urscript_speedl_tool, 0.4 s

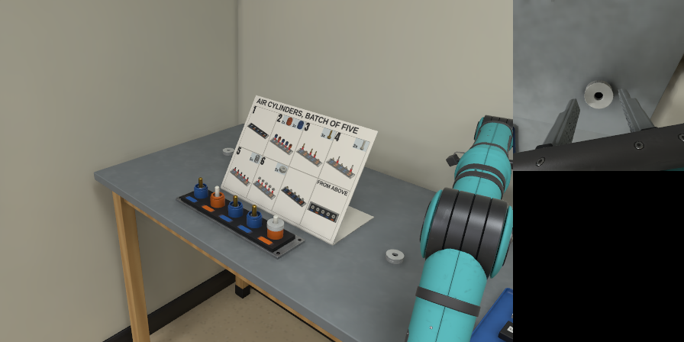R 596 629 1070, 0 100 0, 30 0 95, 56. Base. Camera 664, 1 43 90, 100 -1 0

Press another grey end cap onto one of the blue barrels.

speedl(in_tool([0.001, 0.001, 0.034, 0.00, 0.00, 0.00]), a=5)
rq_move(126)
set_base([0.000, 0.000, 0.000])
